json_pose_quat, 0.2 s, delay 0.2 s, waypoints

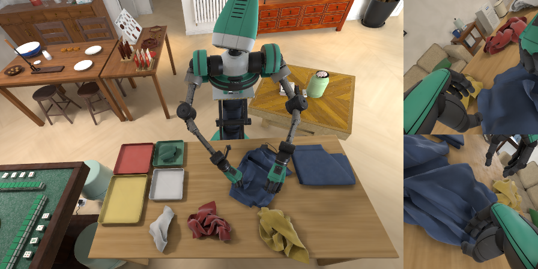R 601 -33 37, 0 0 -100, 50 87 0, 16, tips 15 29 124, 21 61 126, 4 61 126, -13 63 121, -27 64 109. L 670 129 114, 18 -10 -98, -86 47 -21, 40, tips 15 -19 124, 21 -74 125, 4 -74 126, -12 -75 122, -28 -77 109. Base. Camera 1084 -124 1108, -61 -8 -79, -1 100 -9
{"right": {"position": [0.601, -0.033, 0.037], "rotation": [0.001, -0.259, -0.966, 0.000], "gripper": 0.016, "thumb": [0.015, 0.029, 0.124], "index": [0.021, 0.061, 0.126], "middle": [0.004, 0.061, 0.126], "ring": [-0.013, 0.063, 0.121], "little": [-0.027, 0.064, 0.109]}, "left": {"position": [0.670, 0.129, 0.114], "rotation": [0.053, -0.508, 0.855, -0.091], "gripper": 0.040, "thumb": [0.015, -0.019, 0.124], "index": [0.021, -0.074, 0.125], "middle": [0.004, -0.074, 0.126], "ring": [-0.012, -0.075, 0.122], "little": [-0.028, -0.077, 0.109]}, "base": [0.000, 0.000, 0.000]}

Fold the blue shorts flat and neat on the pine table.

{"right": {"position": [0.600, -0.034, 0.037], "gripper": 0.003, "thumb": [0.015, 0.036, 0.124], "index": [0.021, 0.053, 0.125], "middle": [0.004, 0.052, 0.126], "ring": [-0.013, 0.055, 0.121], "little": [-0.028, 0.056, 0.109]}, "left": {"middle": [0.004, -0.075, 0.125], "little": [-0.027, -0.076, 0.109]}}
